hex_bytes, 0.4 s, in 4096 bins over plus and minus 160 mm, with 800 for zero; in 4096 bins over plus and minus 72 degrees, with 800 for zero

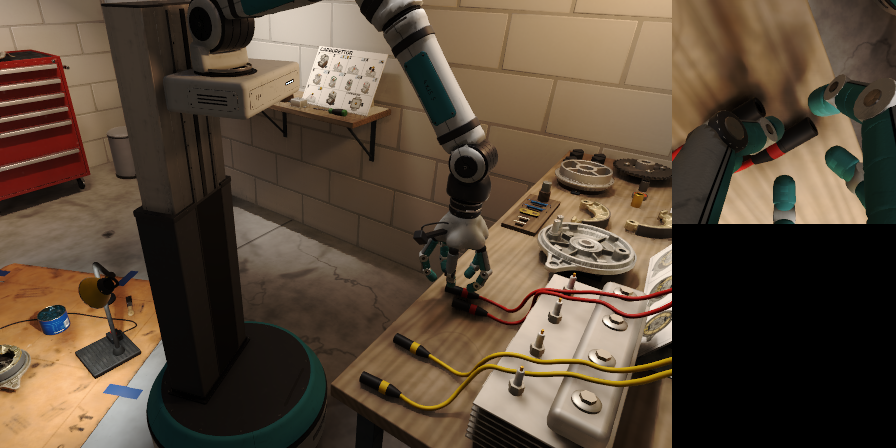R 250 529 758, 0 100 0, 46 0 89, 47, tips 0 -14 147, 38 -13 147, 24 32 147, -23 33 147, -38 -12 146. Base. Camera 586, 1 48 88, 100 -2 0

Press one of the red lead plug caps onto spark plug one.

7A5824838800800800B66800800800800800800800800800800800800800800800800800800
